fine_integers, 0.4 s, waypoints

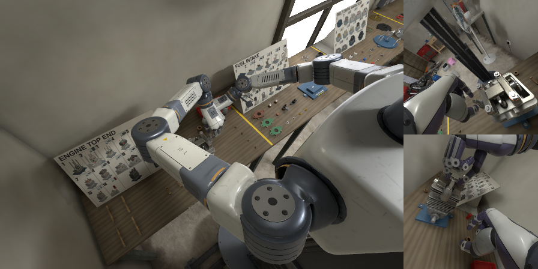R 542 -55 147, -1 24 -97, 27 94 23, 16, tips 23 25 125, 21 67 126, 7 44 74, -10 40 66, -21 39 60. L 449 42 226, 0 0 -100, 100 5 0, 10, tips 15 -29 124, 15 -65 126, 6 -43 74, -10 -40 66, -21 -39 60. Base. Camera 88 344 950, 44 -31 -84, -58 -82 0
54167,-5485,14748,-4169,-30474,-3679,1586,2320,2485,12503,2055,6742,12591,655,4400,7432,-1005,4021,6575,-2089,3870,5971,44879,4201,22575,-21601,-22797,-73,973,1542,-2925,12435,1503,-6461,12569,620,-4336,7414,-986,-4034,6566,-2137,-3888,5963,0,0,0

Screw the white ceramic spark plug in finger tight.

54135,-5395,14740,-4166,-30476,-3671,1547,2307,2496,12503,2055,6737,12592,653,4402,7441,-1015,3993,6517,-2078,3866,5970,44869,4207,22514,-10948,-29493,-8,970,1578,-2876,12444,1498,-6509,12531,573,-4272,7370,-987,-4013,6554,-2133,-3887,5972,1,25,4
